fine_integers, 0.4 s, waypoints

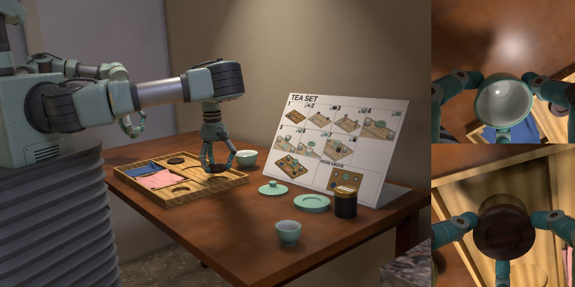R 488 -323 63, 0 0 -100, -36 93 0, 63, tips 0 -38 147, 35 20 146, -34 19 146. L 600 136 130, 16 -7 -99, 90 -40 17, 47, tips 0 30 146, 27 -16 146, -29 -17 146. Base. Camera -536 -987 442, 82 52 -24, 52 -85 -7
48834,-32325,6279,-5709,30878,7,6267,0,-3845,14674,3499,2050,14648,-3401,1909,14650,60012,13564,12958,25107,16323,1455,4739,0,3039,14619,2738,-1569,14617,-2871,-1655,14646,0,0,0

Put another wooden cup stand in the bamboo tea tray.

48963,-32517,3821,-5704,30864,4,4796,0,-3022,14475,2553,1473,14458,-2482,1360,14449,60032,13560,12961,25103,16321,1450,3252,-100,2323,14410,2025,-1258,14411,-1755,-913,14291,-1,-11,0
